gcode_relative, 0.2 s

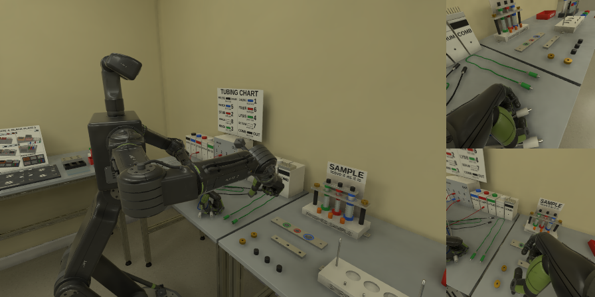R 424 -380 1069, -11 43 -90, 97 26 0, 17, tips 17 25 106, 17 69 108, 7 44 74, -10 41 66, -21 39 60. L 356 -106 849, -24 -38 -89, -95 28 14, 10, tips 18 -29 106, 17 -65 108, 7 -43 74, -10 -40 66, -22 -39 60. Base. Camera 26 -1007 1445, 38 88 -28, 92 -40 -1

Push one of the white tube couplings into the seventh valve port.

T1 G91 G1 X0.0 Y0.0 Z0.0 A0.0 B0.0 C0.0 S17.0
T2 G91 G1 X0.0 Y0.0 Z0.0 A0.0 B0.0 C0.0 S10.4
